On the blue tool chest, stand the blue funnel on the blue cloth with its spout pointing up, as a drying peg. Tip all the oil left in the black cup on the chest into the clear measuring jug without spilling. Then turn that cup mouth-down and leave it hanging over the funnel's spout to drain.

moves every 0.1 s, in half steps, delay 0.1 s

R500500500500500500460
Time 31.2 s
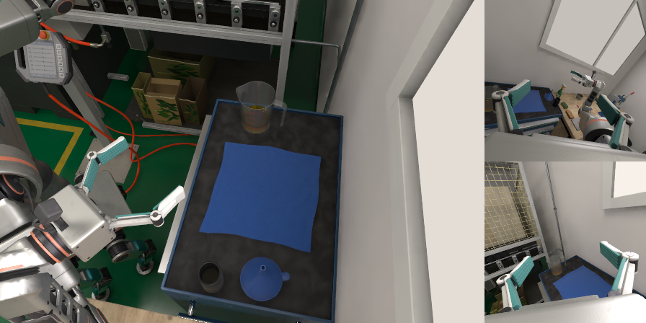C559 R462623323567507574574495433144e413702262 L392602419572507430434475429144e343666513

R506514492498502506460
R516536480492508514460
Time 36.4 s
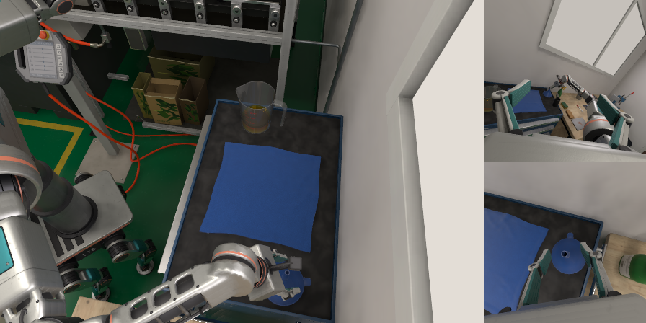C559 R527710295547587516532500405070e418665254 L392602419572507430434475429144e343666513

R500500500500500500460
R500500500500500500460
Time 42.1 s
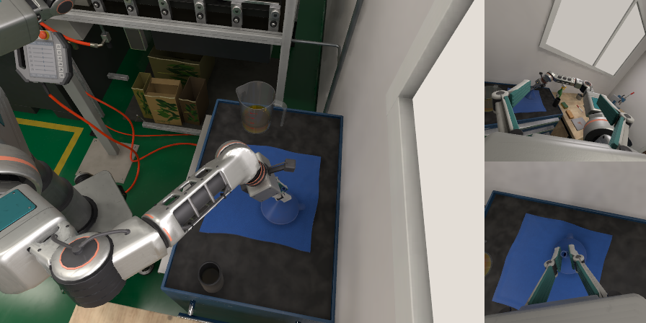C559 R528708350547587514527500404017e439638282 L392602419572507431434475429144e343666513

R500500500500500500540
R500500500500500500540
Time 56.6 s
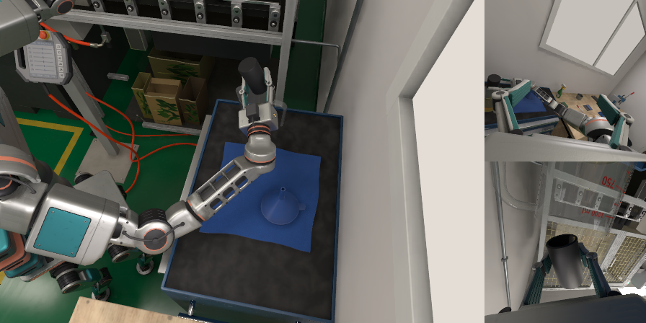C559 R511681432498490599409542502058e443705321 L392602419572507430434475429144e343666513

hold
hold
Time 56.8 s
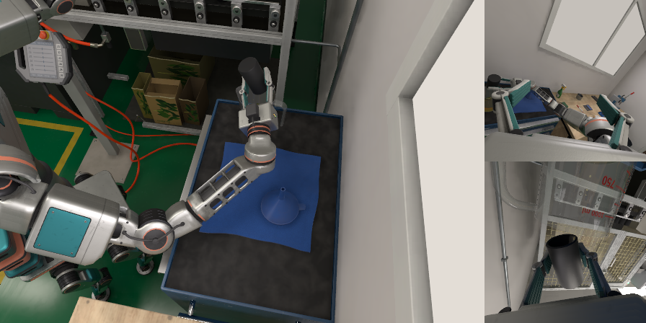C559 R511681432498490599409542502058e443705321 L392602419572507430434475429144e343666513

hold
hold
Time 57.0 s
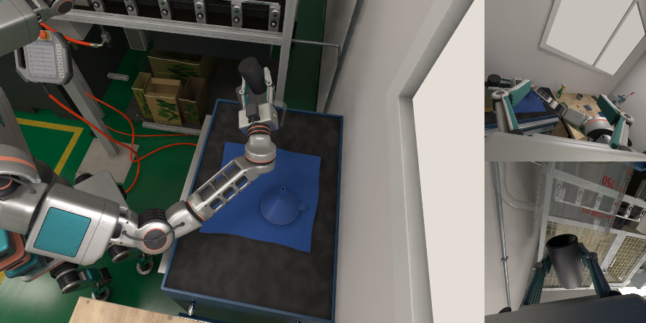C559 R511681432498490599409542502058e443705321 L392602419572507430434475429144e343666513

hold
hold
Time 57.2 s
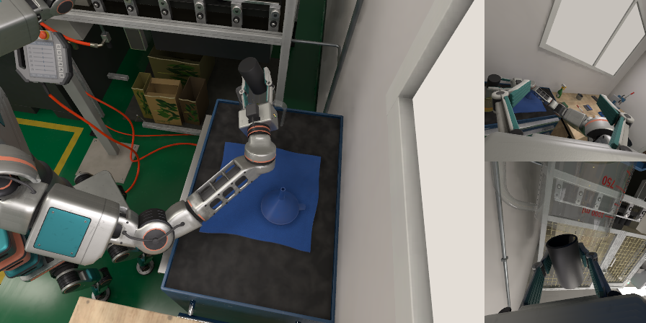C559 R511681432498490599409542502058e443705321 L392602419572507430434475429144e343666513

hold
hold
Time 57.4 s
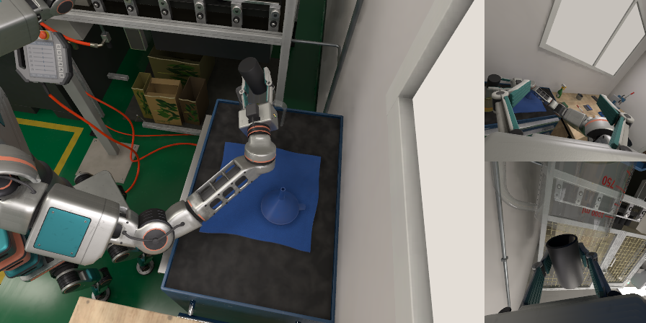C559 R511681432498490599409542502058e443705321 L392602419572507430434475429144e343666513

hold
hold
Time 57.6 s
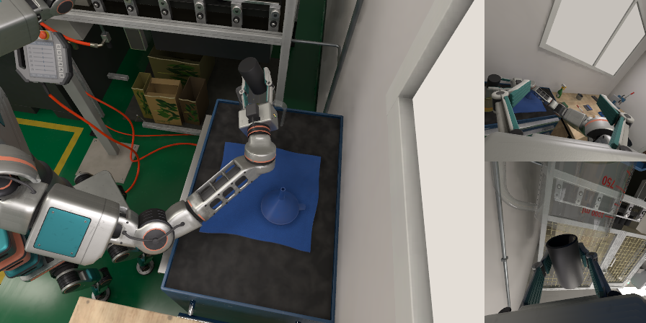C559 R511681432498490599409542502058e443705321 L392602419572507430434475429144e343666513

hold
hold
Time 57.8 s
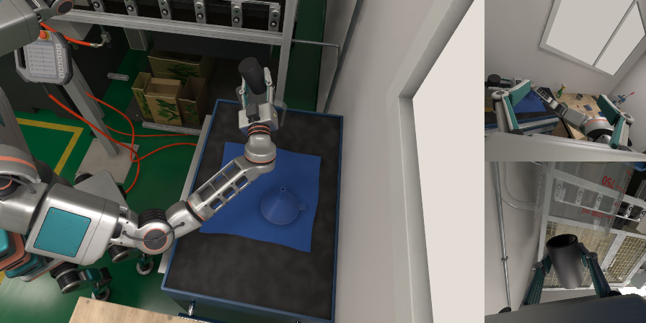C559 R511681432498490599409542502058e443705321 L392602419572507430434475429144e343666513

hold
hold
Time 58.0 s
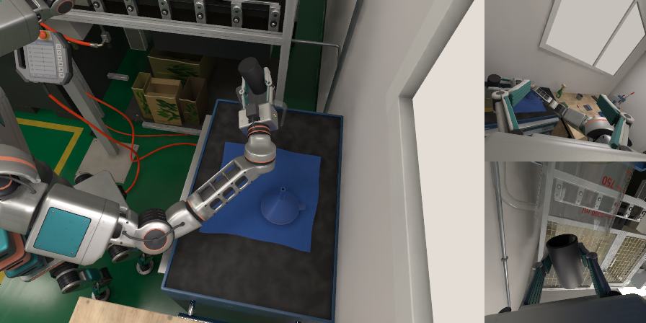C559 R511681432498490599409542502058e443705321 L392602419572507430434475429144e343666513

hold
hold
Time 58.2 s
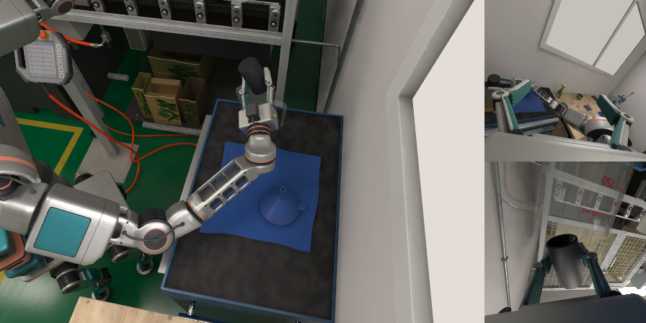C559 R511681432498490599409542502058e443705321 L392602419572507431434475429144e343666513

hold
hold
